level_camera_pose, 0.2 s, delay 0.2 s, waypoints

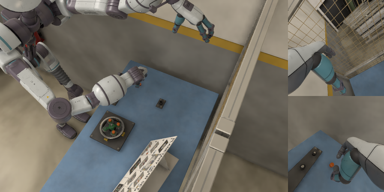R -36 1417 1030, 0 100 1, 39 -1 92, 16, tips 24 33 133, 26 84 135, 9 54 93. L 188 792 821, 15 98 10, -90 10 42, 119, tips 21 14 152, 30 -130 154, 6 -130 154. Camera 1458, -1 84 54, 100 1 0
R491854507500600501539499592016t500500500i500500500m500500500 L547698455515598510410510542119t500500500i500500500m500500500

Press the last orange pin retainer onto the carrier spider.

R491855508501600501538499593016i500499500
